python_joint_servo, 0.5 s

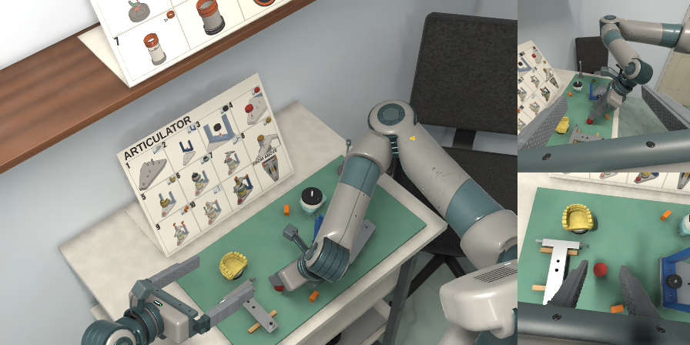R joints 90 32 -103 135 -127 97 121, 534 -149 83, 50 -15 -85, -29 -96 0, 54. L joints 55 33 -24 109 -66 81 -17, 537 66 348, -13 -94 -33, -97 5 23, 128. Torso joints 711. Camera 38 586 1522, 39 -51 -77, -81 -59 -2
right.servo_j([1.564, 0.559, -1.803, 2.357, -2.212, 1.698, 2.119])
right.gripper.move(0.054)
left.servo_j([0.965, 0.572, -0.413, 1.904, -1.148, 1.408, -0.290])
left.gripper.move(0.128)
torso.move(0.711)

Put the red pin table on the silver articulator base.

right.servo_j([1.559, 0.557, -1.813, 2.363, -2.244, 1.686, 2.096])
